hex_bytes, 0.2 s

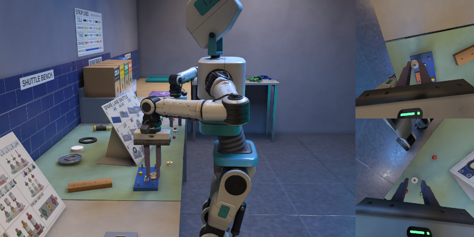R -16 515 1912, 0 100 0, -88 0 -47, 44. L -93 505 1175, 0 100 0, -100 0 7, 25. Base. Camera 565, 0 24 97, 100 1 0

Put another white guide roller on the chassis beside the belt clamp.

7EF7F88A080481B81CA7E80980984D800800800FFD800800800
